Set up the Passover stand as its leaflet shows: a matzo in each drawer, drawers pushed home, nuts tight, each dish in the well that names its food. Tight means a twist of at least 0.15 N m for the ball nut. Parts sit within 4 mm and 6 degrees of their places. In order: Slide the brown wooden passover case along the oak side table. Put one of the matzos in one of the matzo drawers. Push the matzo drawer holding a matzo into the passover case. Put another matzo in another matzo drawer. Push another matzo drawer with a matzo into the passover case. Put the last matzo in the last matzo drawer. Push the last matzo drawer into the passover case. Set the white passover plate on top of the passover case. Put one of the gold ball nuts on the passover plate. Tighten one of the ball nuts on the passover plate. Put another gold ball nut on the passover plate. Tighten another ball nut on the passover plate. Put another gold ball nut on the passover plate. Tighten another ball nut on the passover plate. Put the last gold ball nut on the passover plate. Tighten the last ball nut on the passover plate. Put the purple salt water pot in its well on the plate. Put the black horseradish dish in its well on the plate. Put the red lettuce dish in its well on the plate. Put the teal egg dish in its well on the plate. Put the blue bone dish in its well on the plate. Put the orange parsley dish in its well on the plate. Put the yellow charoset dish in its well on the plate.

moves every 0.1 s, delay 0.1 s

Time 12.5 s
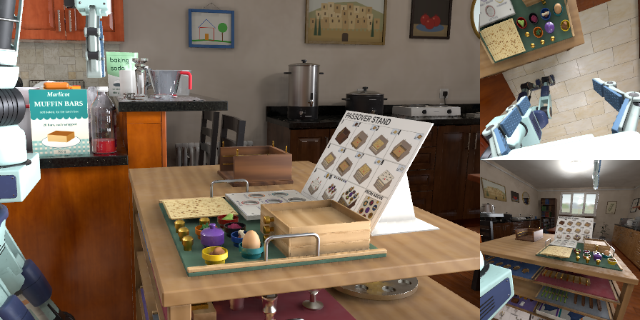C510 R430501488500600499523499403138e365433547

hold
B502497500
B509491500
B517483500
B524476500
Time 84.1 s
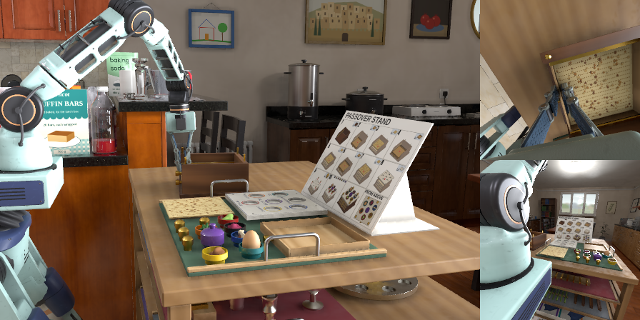C510 R453575647505600500599495516011e429462574

R500500500
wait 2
R501489498
R501477493500503500506
R505469479501511500500
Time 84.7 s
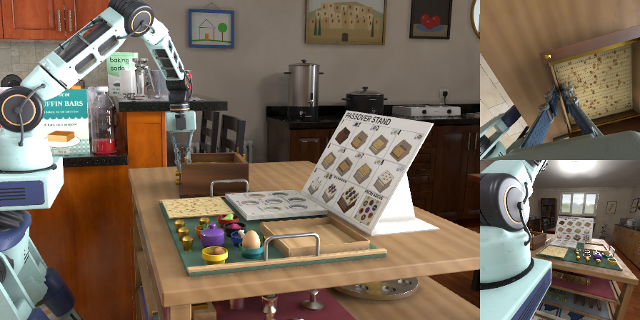C510 R453574647505600500599495516011e429461573

R508468465501519500512
R509469456501524501500
R510471453500527501510e479476468
R511476449500530502500
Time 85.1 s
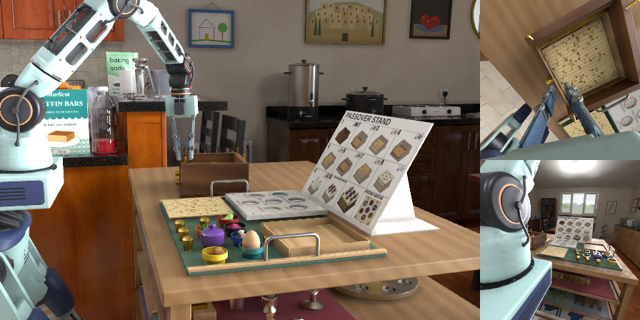C510 R456560634505600500599495491025e421450562

R512482447501533502512
R512488446501537502500
R512495445500539502510
R512506446499536502500
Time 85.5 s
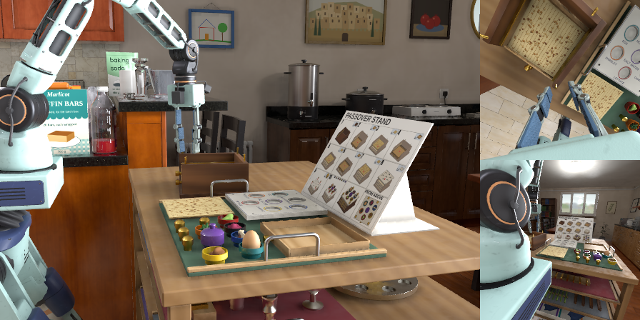C510 R462552608503600500579498438044e408440548

R511515449500532501500
R511525452500526501500
R511532455499521501500
R510536460499516501500
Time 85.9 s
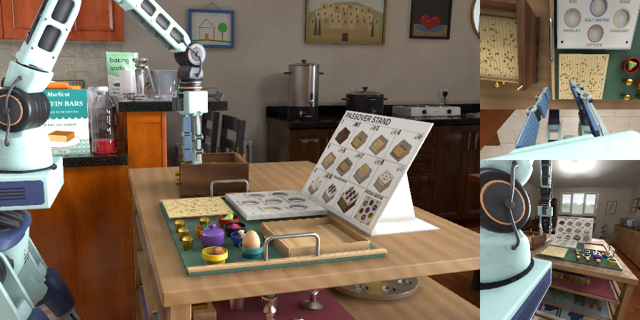C510 R467560586501600500544499410049e409440544

R508536464499512500504
R505529472500509500500
R504519481500506500500
R502510490499503499497
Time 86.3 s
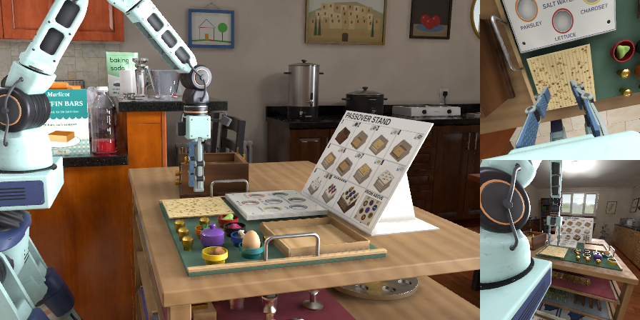C510 R470574572499600500528500404053e415444541

hold
hold
hold
hold
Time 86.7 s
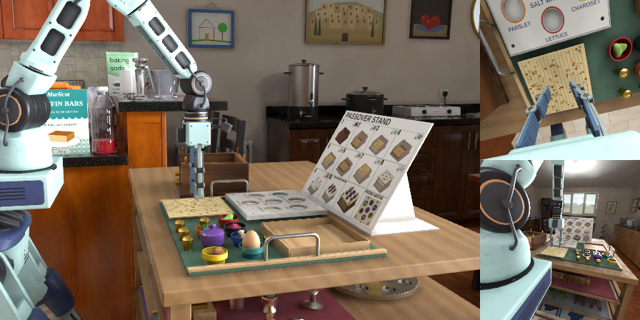C510 R471575571500600499526499403050e415444541

hold
R499510501e508505497
R499520502e514509498
R499521502e513509501
R499515501e509507502
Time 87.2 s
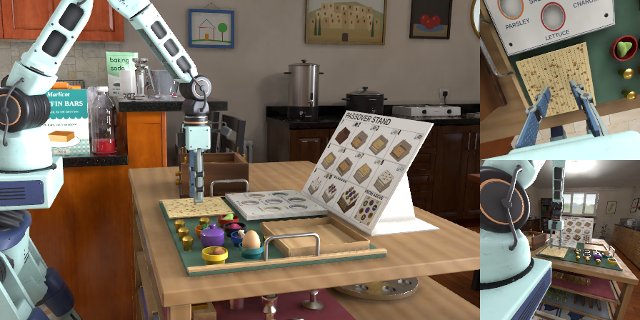C510 R470579571500600499526499404050e418446540

R499508500e505503501
Re502501501
hold
hold
